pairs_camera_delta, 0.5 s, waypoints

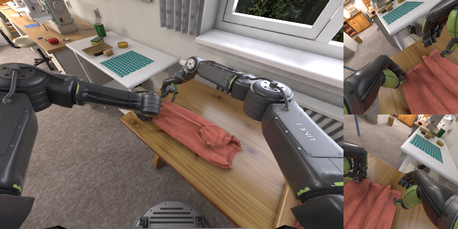R -17 -90 694, -13 78 61, -79 -45 41, 42, tips 15 18 125, 21 76 125, 4 76 125, -12 75 122, -27 78 109. L -95 6 640, 17 53 83, 69 54 -48, 0, tips 16 -39 125, 21 -54 127, 5 -50 126, -13 -47 122, -28 -49 109. Base. Head 0 49. Camera 510, 0 -66 -75

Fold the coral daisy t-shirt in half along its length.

R: position x=+2 y=+12 z=+11 rotation rx=-0.1 ry=+0.0 rz=+0.0 grip=+1 thumb thumb_x=+0 thumb_y=-1 thumb_z=+0 index index_x=+0 index_y=+1 index_z=+0 middle middle_x=+0 middle_y=+0 middle_z=-1 little little_x=+0 little_y=+0 little_z=+0 | L: position x=+0 y=+0 z=+0 thumb thumb_x=+1 thumb_y=-22 thumb_z=-9 index index_x=-1 index_y=+17 index_z=-7 middle middle_x=+0 middle_y=+7 middle_z=-4 ring ring_x=+0 ring_y=+0 ring_z=+0 little little_x=+0 little_y=-1 little_z=+0 | base forward=+0 left=+0 turn_left=+0.0
